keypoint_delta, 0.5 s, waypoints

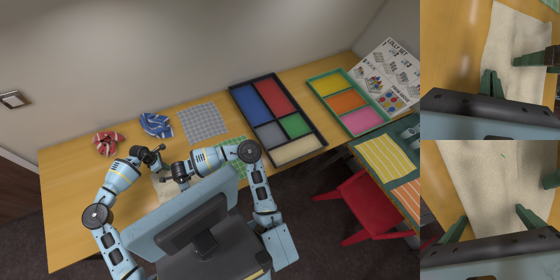R -95 1100 313, 0 100 0, -41 0 91, 108. L -181 1105 406, 52 86 -2, 34 -23 -91, 3. Base. Camera 1943, 4 89 46, 100 -4 0

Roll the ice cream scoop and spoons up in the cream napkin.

R501505500499499500499499500 L500503500502499496499501504 B500500500
